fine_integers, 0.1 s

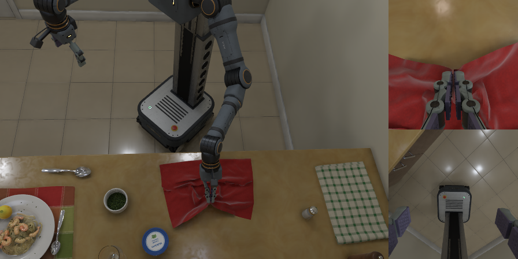R 607 27 406, 0 0 -100, 0 -100 0, 106. L 562 663 80, 39 46 -80, 73 -68 -3, 2. Camera 918 759 1295, -39 -24 -89, -66 75 8
60663,2699,40570,31391,13,-74,10596,56155,66259,7973,-25181,-10848,-8253,244

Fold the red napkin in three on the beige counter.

60701,2709,40572,31388,12,-50,10600,54170,64079,9501,-24606,-11146,-8248,136
